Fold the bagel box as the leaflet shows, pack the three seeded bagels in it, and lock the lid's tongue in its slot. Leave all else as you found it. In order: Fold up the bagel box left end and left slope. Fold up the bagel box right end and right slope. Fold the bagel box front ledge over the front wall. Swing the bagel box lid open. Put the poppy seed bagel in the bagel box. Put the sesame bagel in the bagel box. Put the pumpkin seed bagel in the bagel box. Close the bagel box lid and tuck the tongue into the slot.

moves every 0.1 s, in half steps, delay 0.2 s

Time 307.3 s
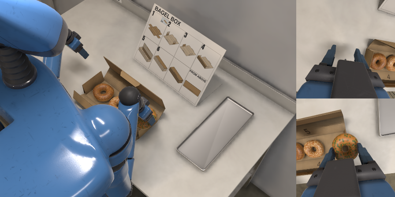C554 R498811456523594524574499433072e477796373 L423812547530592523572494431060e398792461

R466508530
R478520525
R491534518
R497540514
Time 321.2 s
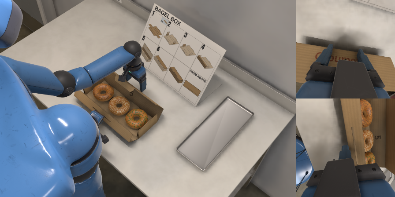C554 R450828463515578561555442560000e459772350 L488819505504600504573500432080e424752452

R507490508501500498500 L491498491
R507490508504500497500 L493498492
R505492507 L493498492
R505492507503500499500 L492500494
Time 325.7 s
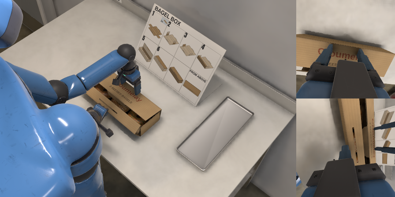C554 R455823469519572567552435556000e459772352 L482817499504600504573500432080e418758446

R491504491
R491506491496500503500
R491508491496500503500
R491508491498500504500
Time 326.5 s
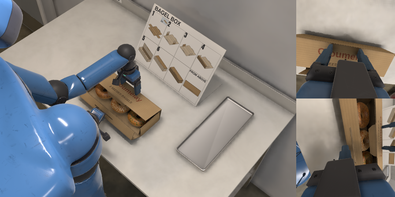C554 R451826465516576563554440559000e459772350 L482817499504600504573500432080e418758446

R493516492
R495512493498500504500
R496508495
hold
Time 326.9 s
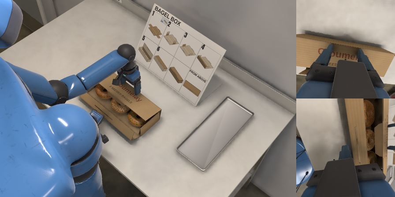C554 R449829463515578561555442560000e459772350 L482817499504600504573500432080e418758446

R500500500
hold
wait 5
R503498499 L501500503500488500500
R504498500 L502500508500476500500
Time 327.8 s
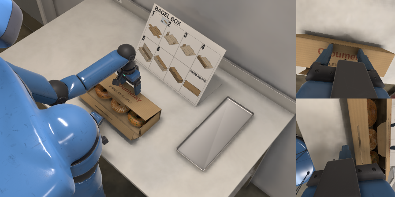C554 R449830463514578561556443560000e459772350 L482817499504600504573500432080e418758446

R504498500 L502500510500474500500
R506496501 L500500509500474500500
R506496501 L500500509500472500500
R504498500 L502500510501472503500
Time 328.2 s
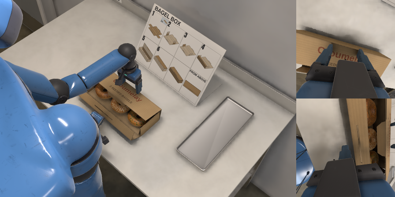C554 R449830463513578561556443560000e459772350 L483817500503600505582500443080e419757447

R504498500 L502502508503476504500
R506496501 L502502505503480506500
R506496501 L500504504503486511500
R504498500 L501504503504492514500
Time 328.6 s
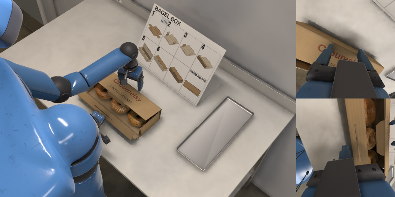C554 R451830463514578561556443560000e459772350 L483817502500600506592502460080e421755449

R504498500501502498500 L499506502506496514500
R506498501 L500506500506498514500
R506498501 L498506499506502514500
R506498501 L499504497503506511500
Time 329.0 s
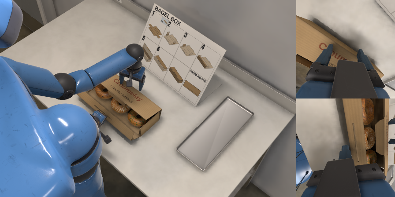C554 R452829463514578561556443560000e459772349 L483818503490599509594513468080e426752450

L499502497502504505500
hold
hold
hold
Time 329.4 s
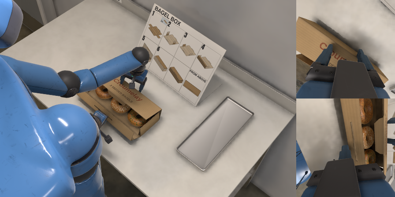C554 R453829463515578561556443560000e459772349 L483819503481597513591522466080e429749450

hold
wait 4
R504494505
R507490508501500498500
R509490509504500497500
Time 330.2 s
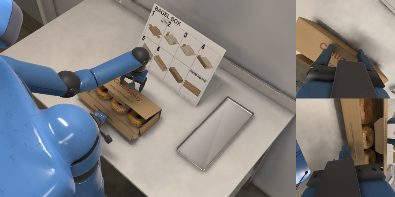C554 R453829463515578561556443560000e459772349 L483819503481597513591522466080e429749450

R509490509504500497500
R509488509
R509488509502500496500
R509490509504500497500 L500502500501502503500
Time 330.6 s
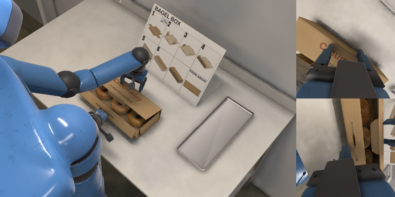C554 R455827465516577562555441559000e459772350 L483819503482597513591522466080e429749450

R509490509504500497500 L500502500502502505500
R507490508 L498502499502502508500
R505492507502500496500 L498502499502502508500
R505494507 L499500497502502508500
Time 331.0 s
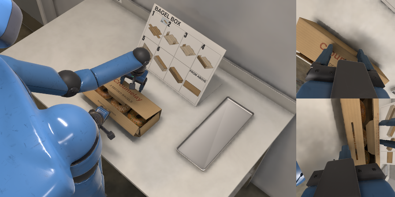C554 R457825467517575564554439558000e459772351 L483819503480597514591524466080e430748450

R503496506503500499500 L499498497502502508500
R502494505 L499498497503502506500
R503496504 L501498498503502506500
R503496504501500498500 L501498498502502508500
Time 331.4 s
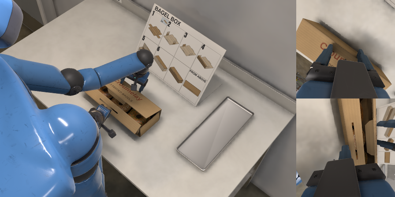C554 R458823468518574564553438557000e459772351 L482819503474595516589531465080e433746450

R503496504 L501496498502502508500
R503496504503500499500 L501496498502502508500
R503496504 L501496498502502508500
hold
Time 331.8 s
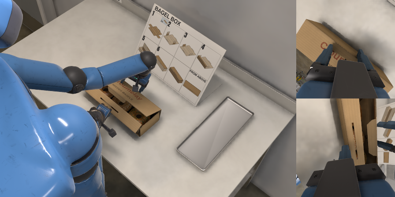C554 R458823469518574565553437557000e459772352 L483819503468593519586536465080e436744451

R502498501 L499498497502500501500
hold
hold
hold
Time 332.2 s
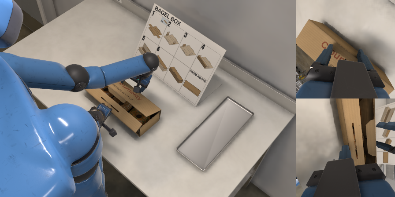C554 R459822469518573565553437556000e459772352 L483818503465591520585540465080e438742451

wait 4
R503498504501502498500 L500500500
R503496506502502496500 L503500499500502500500
R505496507
R507498508503500499500 L498500499499502502500
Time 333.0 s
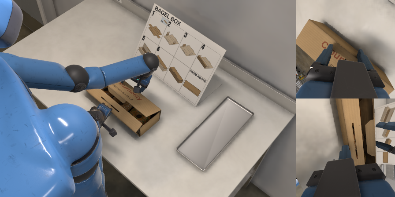C554 R459822469519573565553436556000e459772352 L483818502465591521585540465080e438742451

R507498508503500499500 L498500499
R508496506502500496500
R508496506 L496500498498500499500
R508498506
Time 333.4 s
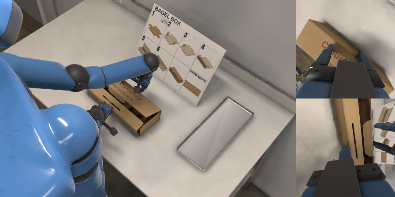C554 R460822471520572566553435555000e459772353 L483818503465591521584540464080e438741451

R506498506503500499500 L496500495498498499500
R506500506504500497500 L496498495
R506500506 L494498494499498497500
R504498505 L494500494499496497500
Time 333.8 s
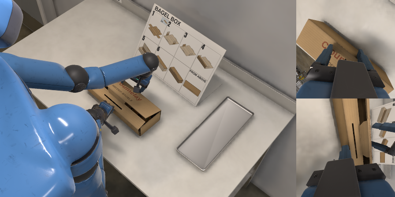C554 R461821472521571567552434554000e459772354 L483818502466592520585539465080e437742450

R503498504 L494500494498496499500
L496498495498498499500
R502498501 L496500495497498496500
L496500495
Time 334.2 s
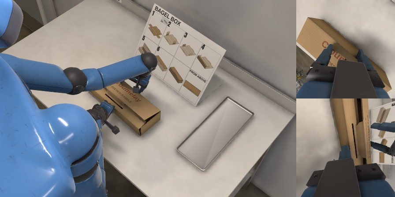C554 R462822473521571567551433554000e459772354 L482818502467593519587537467080e435745450

L495498497
hold
hold
hold
